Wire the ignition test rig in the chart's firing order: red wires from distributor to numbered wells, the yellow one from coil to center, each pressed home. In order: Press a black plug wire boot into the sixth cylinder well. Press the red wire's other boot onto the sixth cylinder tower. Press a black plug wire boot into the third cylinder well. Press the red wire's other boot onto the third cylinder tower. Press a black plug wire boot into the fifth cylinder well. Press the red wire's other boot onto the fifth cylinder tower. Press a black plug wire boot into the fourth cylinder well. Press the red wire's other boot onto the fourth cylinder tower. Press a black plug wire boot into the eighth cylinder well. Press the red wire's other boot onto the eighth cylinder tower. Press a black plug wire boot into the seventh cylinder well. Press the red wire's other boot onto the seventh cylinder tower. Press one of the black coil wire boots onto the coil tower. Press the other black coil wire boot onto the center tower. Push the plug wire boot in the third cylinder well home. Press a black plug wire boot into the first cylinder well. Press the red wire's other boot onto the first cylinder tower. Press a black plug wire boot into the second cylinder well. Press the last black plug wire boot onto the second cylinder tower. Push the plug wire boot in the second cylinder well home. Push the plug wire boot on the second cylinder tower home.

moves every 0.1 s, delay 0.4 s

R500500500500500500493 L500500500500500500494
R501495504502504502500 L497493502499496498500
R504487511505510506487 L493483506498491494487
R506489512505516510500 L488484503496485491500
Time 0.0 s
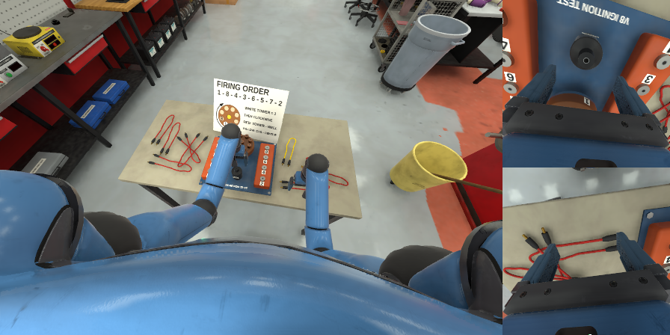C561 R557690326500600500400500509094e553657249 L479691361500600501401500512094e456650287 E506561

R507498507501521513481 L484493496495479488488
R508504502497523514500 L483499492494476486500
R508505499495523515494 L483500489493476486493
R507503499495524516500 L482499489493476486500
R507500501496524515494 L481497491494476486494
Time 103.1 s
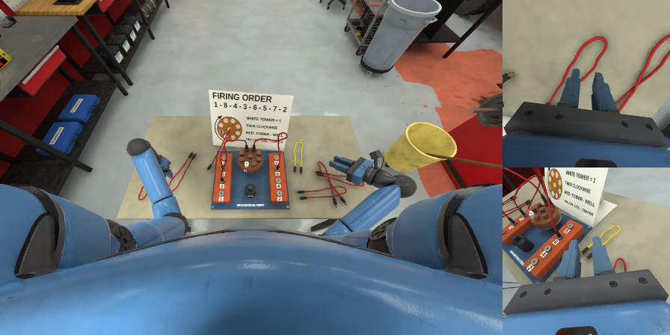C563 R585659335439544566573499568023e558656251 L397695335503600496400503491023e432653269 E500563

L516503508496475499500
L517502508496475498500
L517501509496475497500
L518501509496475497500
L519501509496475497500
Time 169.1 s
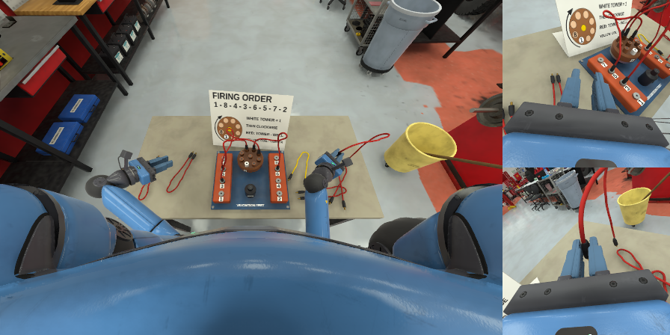C563 R591657346564523573571520432014e551654224 L414658337561546565572501431023e438656252 E500563

R474514518506477499500
R474511512506477500500
R473508507507477501500
R473505501507476501500
R473501497507476499500
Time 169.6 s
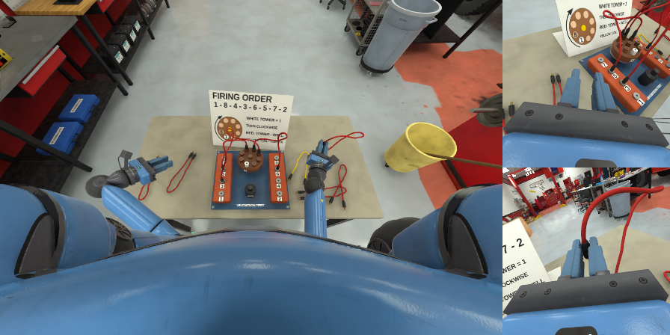C563 R579663362532503595594514468014e549655228 L414658337561546565572501431023e438656252 E500563

R472500491507476498500
R472499485506476496500
R472501480504476494500
R472504476503476492500
R473509473501476491500
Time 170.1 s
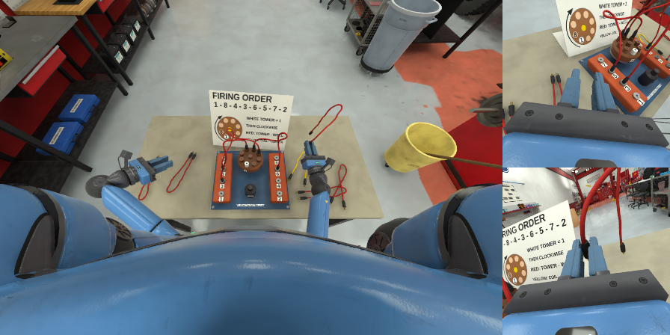C563 R564667365487491599598515514014e548655233 L414658337561546565572501431023e438656252 E500563

R474513471498476489500
R476517468495476488500
R479520465493477488500
R482524464491479487500
R483527465490480487500
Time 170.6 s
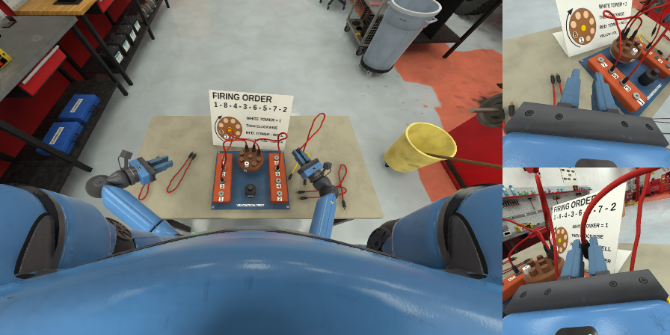C563 R549670353444490582583501556014e547656236 L414658337561546565572501431023e438656252 E500563

R482526473491484489500
R482523484493489492500
R489513493496494496500
R497504498
hold
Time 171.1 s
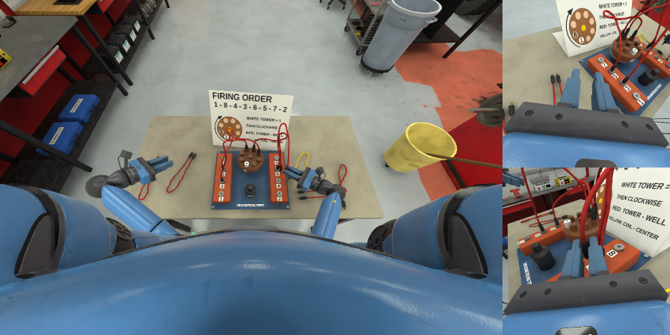C563 R537682334416516552552496586014e547656237 L414658337561546565572501431023e438656252 E500563

hold
hold
hold
hold
hold
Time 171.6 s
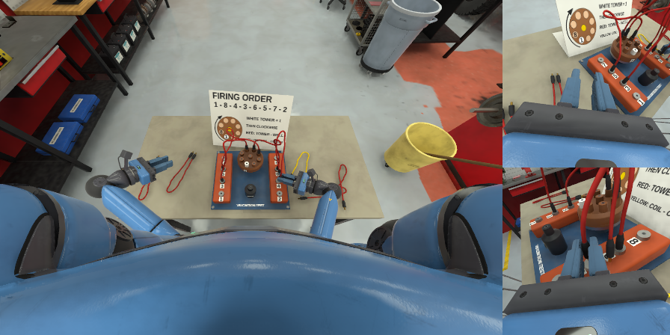C563 R532688330412526541542499591014e547656237 L414658337561546565572501431023e438656252 E500563

hold
hold
R500499500
hold
hold
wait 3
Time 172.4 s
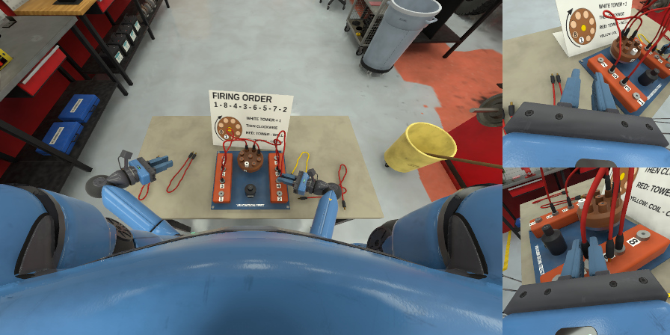C563 R533688330413526541542499591014e547656237 L414658337561546565572501431023e438656252 E500563

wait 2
R500506501
R499510501
R500508499
R502503498
R503501500
R502500502500500499500
R500501503
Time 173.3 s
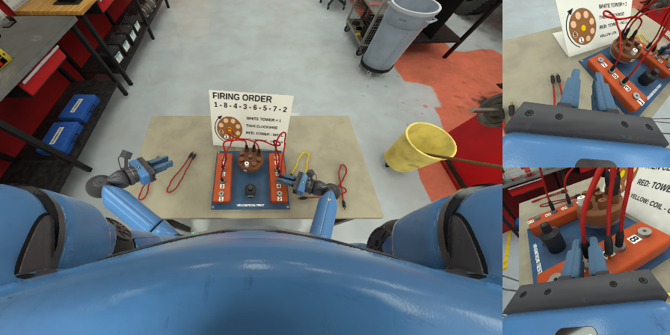C563 R532691330412525541542499591014e548656238 L414658337561546565572501431023e438656252 E500563

R498502502
R499504501
R501506501
R501505501
hold
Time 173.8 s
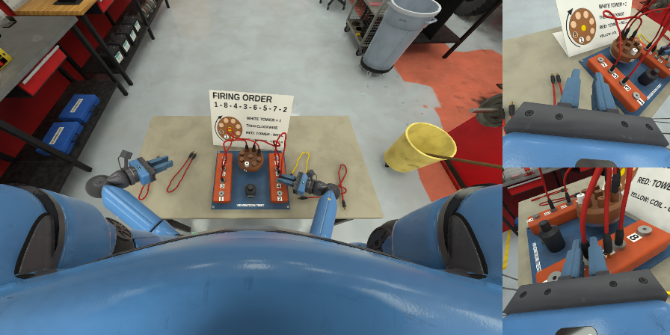C563 R533691331413526541542499591014e548656239 L414658337561545565572501431023e438656253 E500563

hold
hold
hold
hold
hold
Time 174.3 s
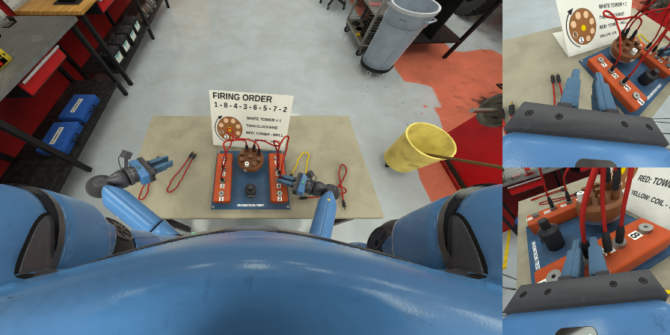C563 R533693331412526541542499591014e548656239 L414658337561545565572501431023e438656253 E500563

hold
hold
hold
hold
hold
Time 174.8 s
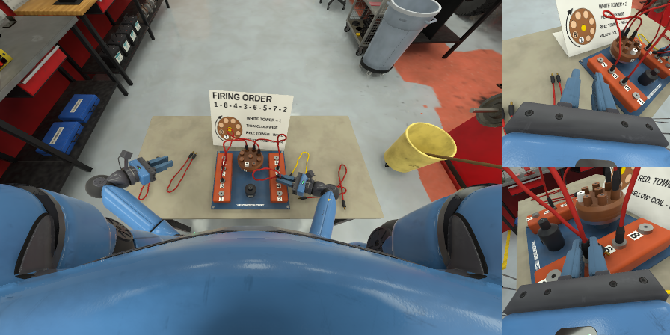C563 R533693331412526541542499591014e548656239 L414658337561545565572501431023e438656253 E500563

hold
R501504501
R501507501
R501508501
R501509501
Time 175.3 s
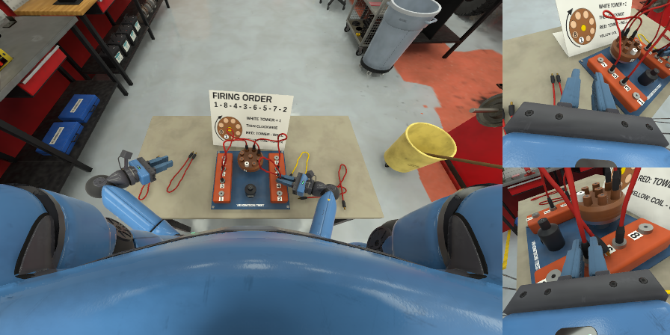C563 R533693331412526541542499591014e548656239 L414658337561545565572501431023e438656253 E500563

R501508501
hold
hold
hold
hold
